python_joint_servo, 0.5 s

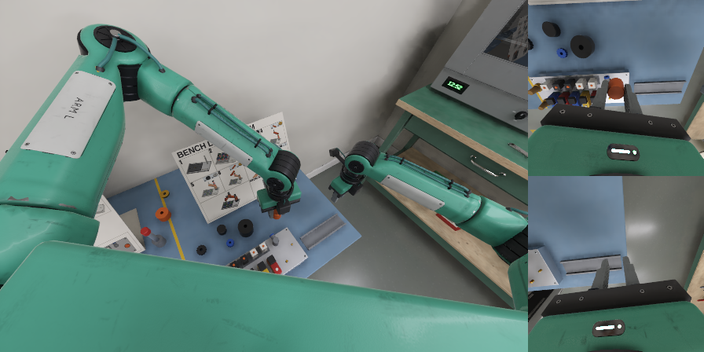R joints 52 45 -69 111 63 -92 17, 511 -207 110, 0 0 -100, 68 -73 0, 26. L joints 100 13 -119 120 85 -62 131, 394 6 163, -1 0 -100, 44 -90 0, 29. Torso joints 752. Base. Camera 129 9 713, 58 8 -81, 14 -99 0
right.servo_j([0.914, 0.784, -1.212, 1.933, 1.101, -1.605, 0.305])
right.gripper.move(0.026)
left.servo_j([1.739, 0.235, -2.082, 2.094, 1.485, -1.078, 2.293])
left.gripper.move(0.029)
torso.move(0.752)
base.move(0.000, 0.000, 0.000)

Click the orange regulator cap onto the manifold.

right.servo_j([0.914, 0.782, -1.213, 1.931, 1.100, -1.605, 0.306])
left.servo_j([1.558, 0.002, -2.146, 1.974, 1.304, -1.050, 2.481])
left.gripper.move(0.018)
torso.move(0.753)
